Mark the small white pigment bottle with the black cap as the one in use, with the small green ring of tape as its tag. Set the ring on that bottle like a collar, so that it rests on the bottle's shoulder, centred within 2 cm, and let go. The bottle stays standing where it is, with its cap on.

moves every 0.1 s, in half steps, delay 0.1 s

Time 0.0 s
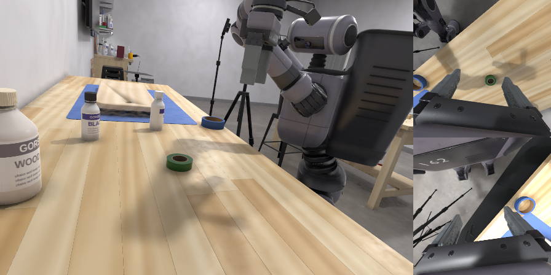C517 R558509523500600501459501409094e586470587 L529508387500600500459499409094e529473456

hold
L494504500500496503500
L486510500499490504500e503498506
L477520501497482509500e504496510
L468526502499474513500e500500514
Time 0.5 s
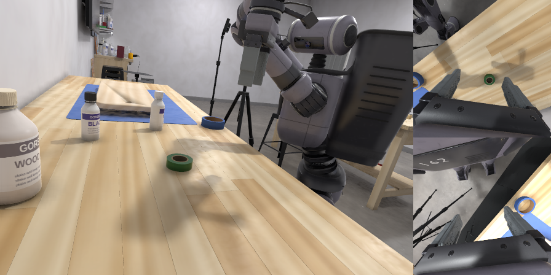C517 R558509523500600501459501409094e586471587 L527509387497600499463498407094e529473457

L462532502499470516500
L458536501498468517500
L456538500498466517500
L458538498498464517500
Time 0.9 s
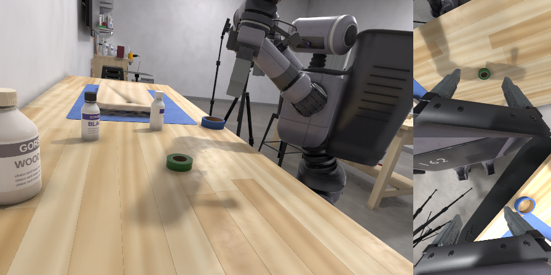C517 R558509523500600501459501409094e586470587 L520515387488599497483494402094e528475460

L460538498498464517500
L459538500498466517500
L460540498498466517500
L462542497498466517500
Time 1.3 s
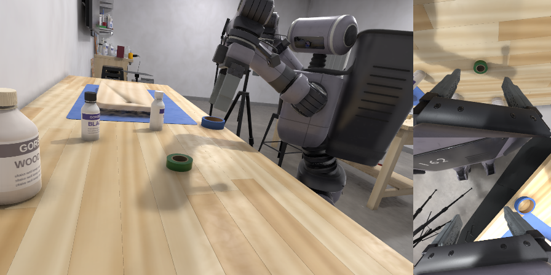C517 R558509523500600501459501409094e586470587 L510524387476596489513492401094e524481464

L463542495498466517500
L464540494498466517500
L466542492498464517500
L469544492498464517500
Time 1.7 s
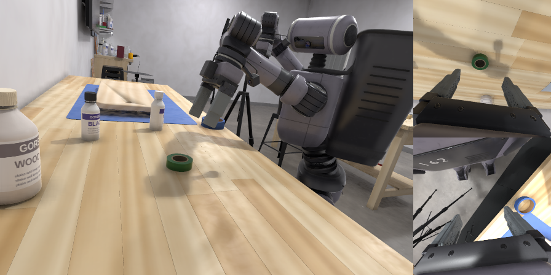C517 R558509523500600501459501409094e586470587 L502533386468593481538494408094e521489468

L472544492498468517500
L476540491496470516500
L481534491497476511500
L487528493499482510500
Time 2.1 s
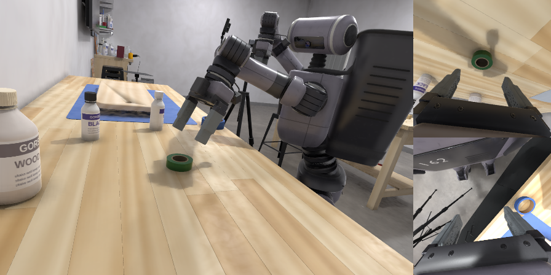C517 R558509523500600501459501409094e586470587 L496542384463588470559498420094e519496472

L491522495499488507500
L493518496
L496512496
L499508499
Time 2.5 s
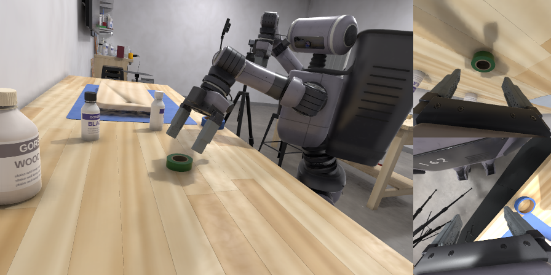C517 R558509523500600501459501409094e586470587 L494546383462587467565500424094e519500473

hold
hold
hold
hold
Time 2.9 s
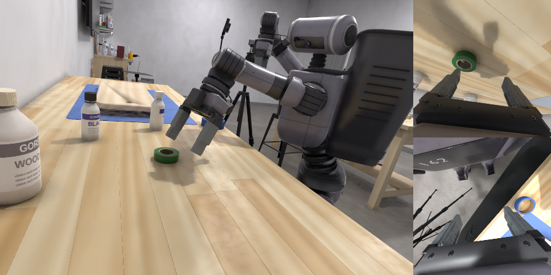C517 R558509523500600501459501409094e586470587 L494547382462587467565500424094e518501473

hold
L486502506
L472506515
L464518521
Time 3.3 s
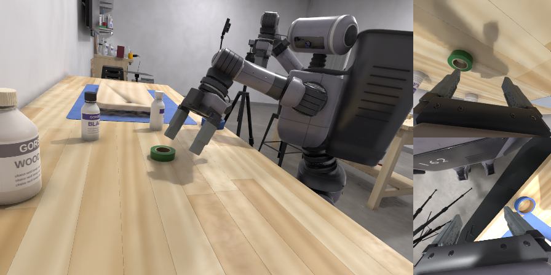C517 R558509523500600501459501409094e586470587 L492547383462587468565500424094e518501473

L464530521
L472540515
L485540507
L493532504
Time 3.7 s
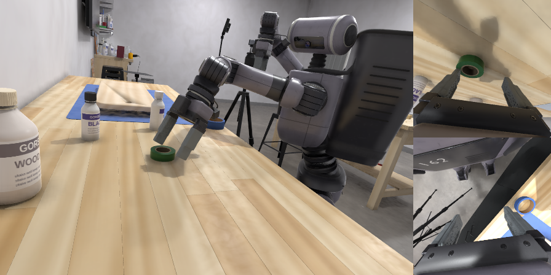C517 R558509523500600501459501409094e586470587 L486554387462587467565500424094e518505476

L497528503501500499500
L499528501
hold
hold
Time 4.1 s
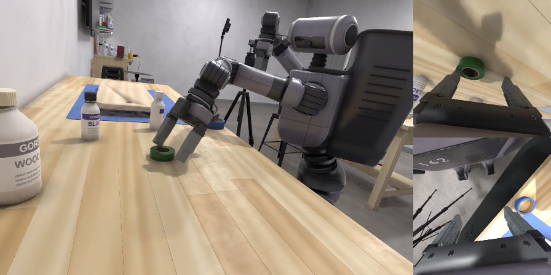C517 R558509523500600501459500409094e586470587 L486554387459586468565503424093e518506476

hold
L497514503
L497500503
L497490503
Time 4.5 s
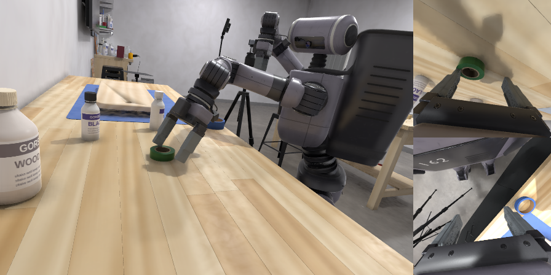C517 R558509523500600501459501409094e586470587 L486554387460586469565503424094e518506476

L497480503497502494500
L489482509497508497500
L479492516499512499500
L476510519500512500500
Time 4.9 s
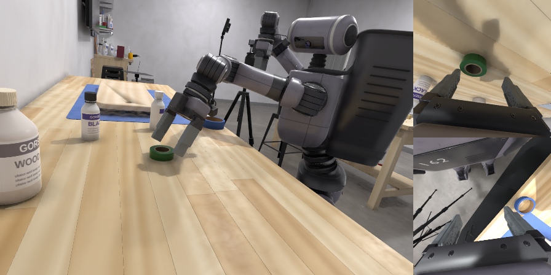C517 R558509523500600501459501409094e586470587 L484551389461587469562500422094e519505476

L482520516500510500500
L489526509500506500500
L494524503500504500500
L499518501
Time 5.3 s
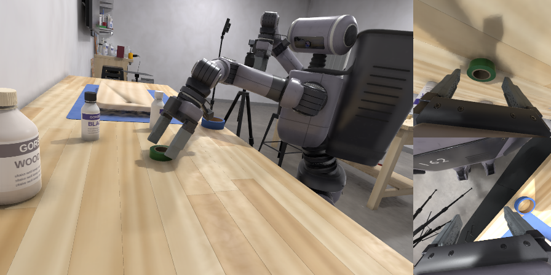C517 R558509523500600501459501409094e586470587 L480556392460587472557500418094e519506478

L501512499
L500506500
L500502500
hold
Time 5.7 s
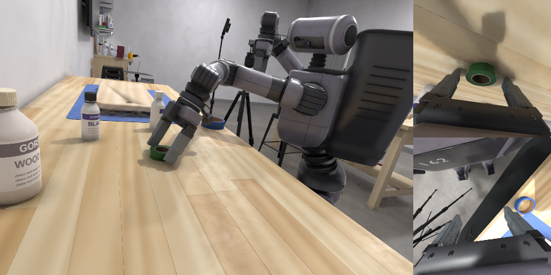C517 R558509523500600501459501409094e586470587 L480558391459587472557500418094e519508477

hold
L500500500500500500460
L500500500500500500460
L500500500500500500460
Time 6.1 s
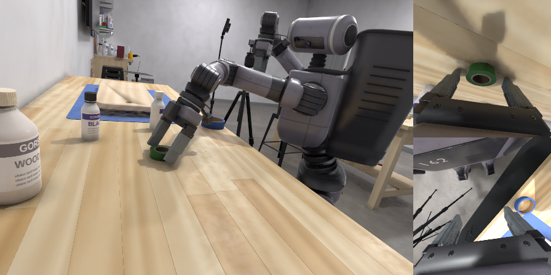C517 R558509523500600501459501409094e586470587 L480558392459587472557500418094e519508478

L500500500500500500460
L500500500500500500490
L500500500500500500490
L500492500500500500490
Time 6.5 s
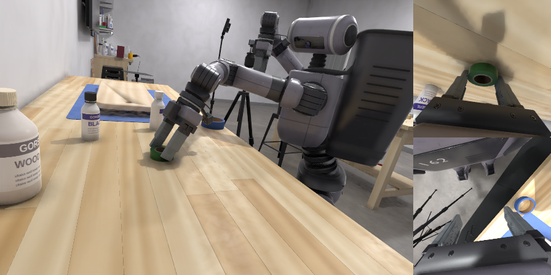C517 R558509523500600501459501409094e586470587 L480558392459587472557500418061e519508478

L499480501500502500500
L496458502500506500500
L492438503500510500500
L482420505500514500500
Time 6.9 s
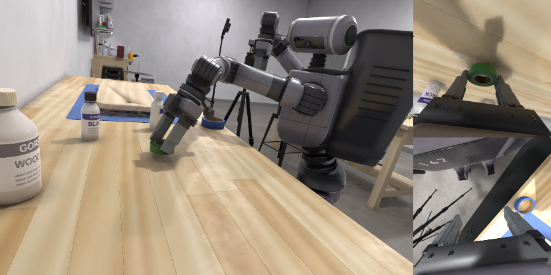C517 R558509523500600501459501409094e586470587 L480551392459587473555500416061e519505477

L469406509500516500500
L454402514500518500500
L438408516500518500500
L424420519501518501500
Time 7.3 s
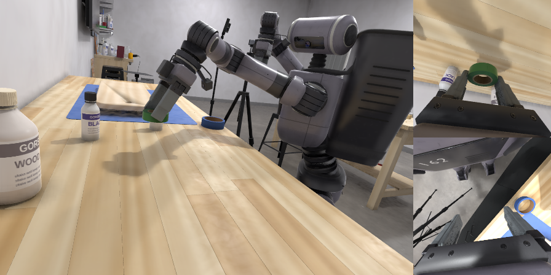C517 R558509523500600501459501409094e586470587 L472532394456587478544500410061e520496474

L414432523501518501500
L404448528500518503500
L396464528499518501500
L396480528500516503500
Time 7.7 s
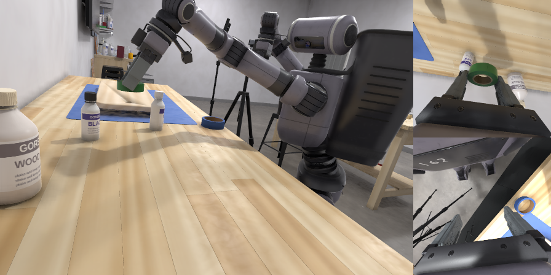C517 R558509523500600501459501409094e586470587 L453519399453587484532500405061e520491466

L404494525500516503500
L417500520500514503500
L434506517501510501500
L452508512501508501500
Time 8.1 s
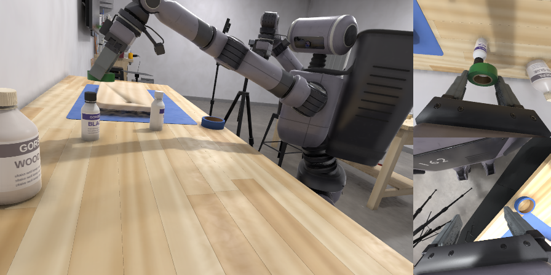C517 R558509523500600501459501409094e586470587 L435517404452587488522499402061e518492450

L469506509
L483502506
L492502503501502501500
hold
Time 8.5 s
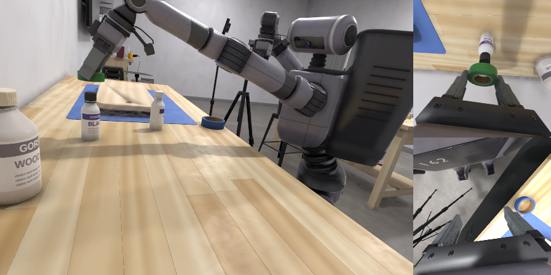C517 R558509523500600501459501409094e586470587 L429518406452587490519500402061e519494438

hold
hold
L500506500
L500516497
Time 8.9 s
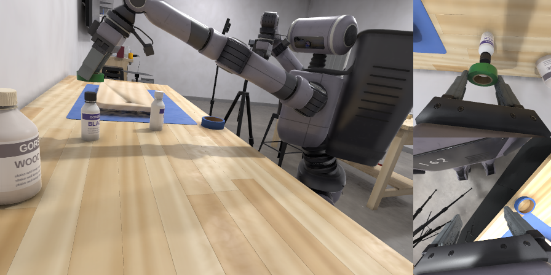C517 R558509523500600501459501409094e586470587 L429518406451587491519500402061e519494436

L500526497
L500532500
L500534500
L500534500
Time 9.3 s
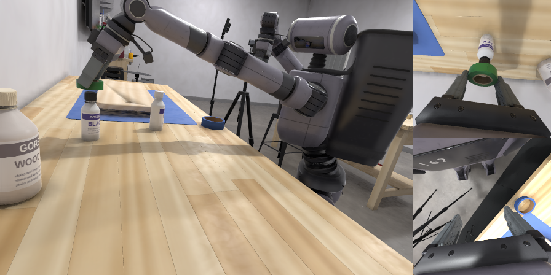C517 R558509523500600501459501409094e586470587 L429524405451587491518500402061e517496441

L501532499
L500532500
L500528500
L500526500
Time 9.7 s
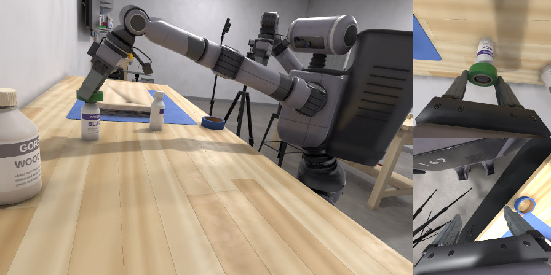C517 R558509523500600501459501409094e586470587 L429530405451587491518500402061e516499446

L500518500
L500514500
L501510501
L501506501
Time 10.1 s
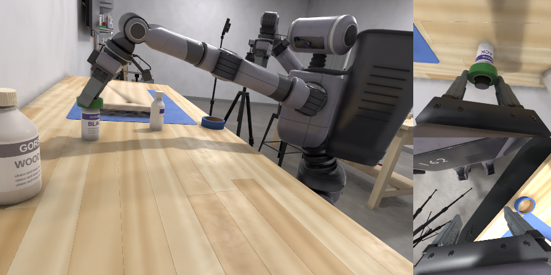C517 R558509523500600501459501409094e586470587 L429535405451587491519500402061e515501448

L500504500
hold
hold
L499504501500500500533
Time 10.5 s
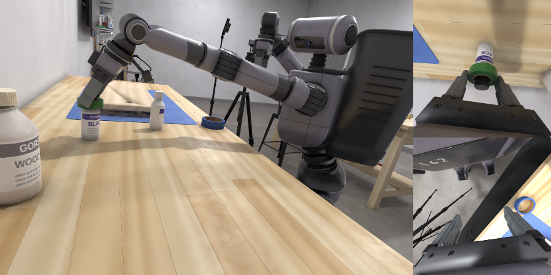C517 R558509523500600501459501409094e586470587 L429535405451587491519500402061e515501449

hold
hold
hold
hold
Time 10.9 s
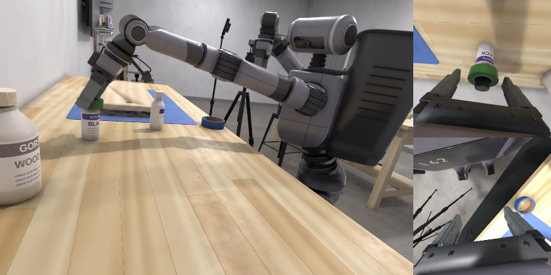C517 R558509523500600501459501409094e586470587 L429536405451587491519500402094e515502449

L501498499
L501488499
L503470500
L510446501
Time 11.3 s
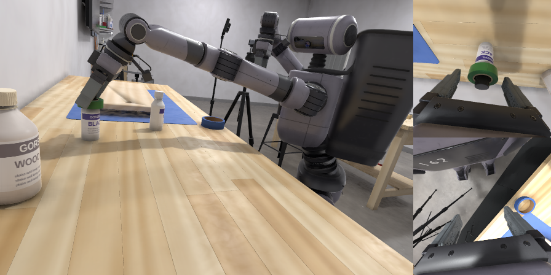C517 R558509523500600501459501409094e586470587 L429534405451587491519500402094e515501449

L521424504
L537412508
L553412511
L555426511
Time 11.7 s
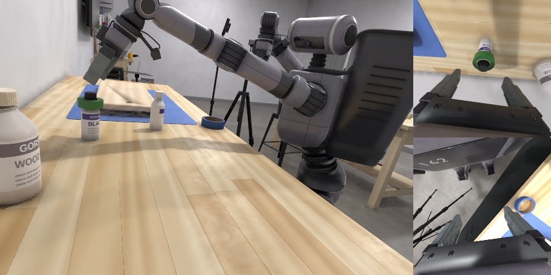C517 R558509523500600501459501409094e586470587 L435518406451587491519500402094e517493450

L547448509
L530470506
L514488502
hold
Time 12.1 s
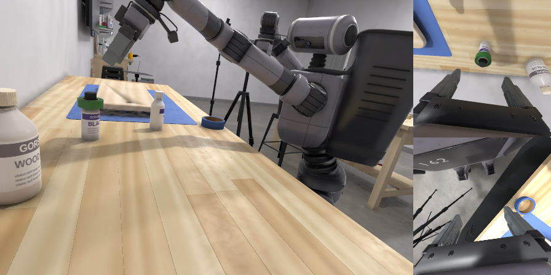C517 R558509523500600501459501409094e586470587 L443508408451587491519500402094e521486458

hold
hold
hold
hold
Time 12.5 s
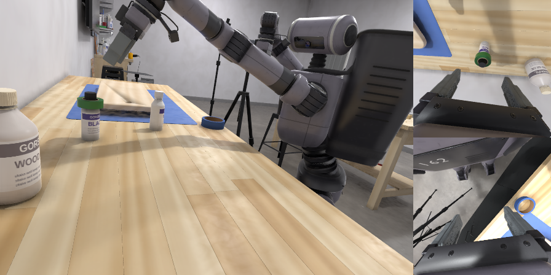C517 R558509523500600501459501409094e586470587 L443508408451587491519500402094e521486458

hold
hold
hold
hold
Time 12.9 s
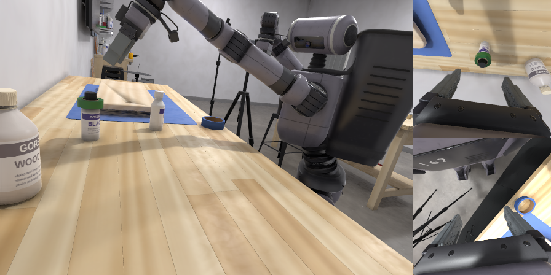C517 R558509523500600501459501409094e586470587 L443508408451587491519500402094e521486458

hold
hold
hold
hold
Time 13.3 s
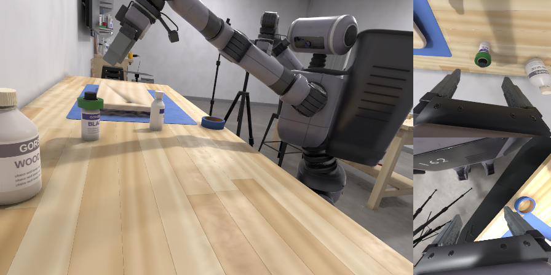C517 R558509523500600501459501409094e586470587 L443508408451587491519500402094e521486458

hold
hold
hold
hold
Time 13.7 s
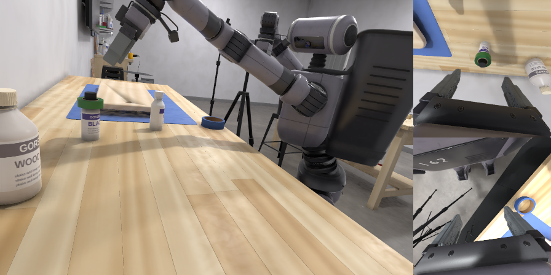C517 R558509523500600501459501409094e586470587 L443508408451587491519500402094e521486458

done
